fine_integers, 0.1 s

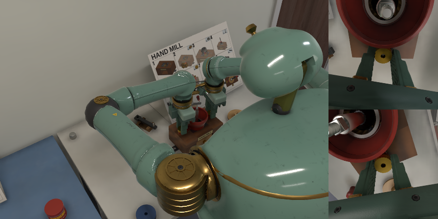R 459 -103 898, 1 0 -100, 100 -6 1, 25. L 439 35 898, 0 0 -100, -100 6 0, 25. Base. Camera -238 424 1731, 66 -31 -69, -45 -89 -2
45917,-10268,89795,22854,21509,157,2541,43905,3459,89832,-21581,22809,80,2538,0,0,0

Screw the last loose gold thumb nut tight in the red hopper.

45870,-10281,89748,27108,15818,66,2057,43962,3554,89783,-15775,27143,87,2054,6,14,3
